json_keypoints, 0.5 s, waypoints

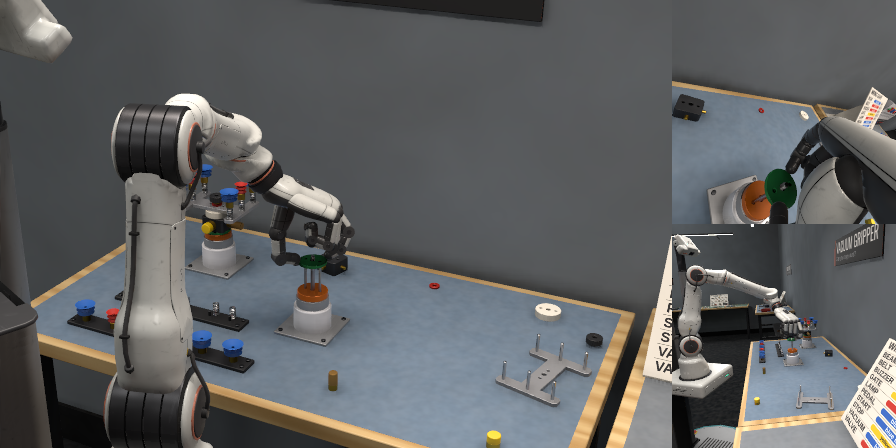R 542 258 138, 1 -8 -100, 91 -41 4, 26, tips 24 34 154, 23 100 156, 9 63 92, -15 60 82, -31 58 74. Camera -455 -955 917, 60 69 -41, 76 -65 1
{"arm": {"points": [541.0, 266.8, 257.5, 521.2, 267.2, 136.9, 563.3, 248.4, 138.8], "thumb": [23.6, 34.1, 154.4], "index": [23.4, 100.3, 156.1], "middle": [8.9, 62.8, 91.8], "ring": [-14.6, 59.8, 81.9], "little": [-30.9, 58.4, 74.2]}}

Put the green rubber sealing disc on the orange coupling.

{"arm": {"points": [541.3, 265.7, 244.9, 528.4, 263.1, 124.7, 556.7, 250.4, 125.9], "thumb": [24.0, 37.8, 153.3], "index": [24.1, 96.2, 154.7], "middle": [8.9, 62.8, 91.7], "ring": [-14.8, 60.1, 81.8], "little": [-30.4, 58.4, 74.1]}}
